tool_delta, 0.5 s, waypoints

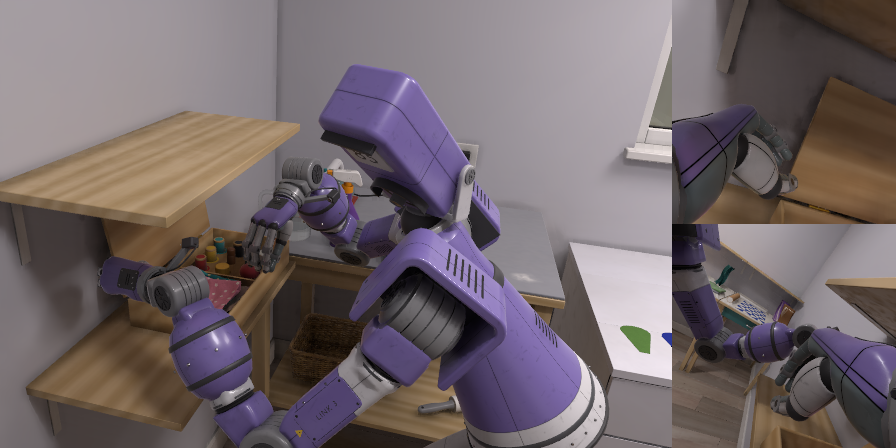R -103 502 947, -14 92 -38, -38 -40 -83, 14, tips 15 32 124, 21 61 125, 4 61 125, -13 61 121. L -364 522 934, -21 48 85, 97 22 12, 20, tips 15 -30 124, 21 -64 126, 4 -64 125, -13 -64 122. Base. Camera 676, 2 40 92, 100 -6 0

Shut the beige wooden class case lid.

R526509491499501499501t500499501i500501500m500500500r500500500 L503453521511503480499t500500500m500500500r500500500 B500500500
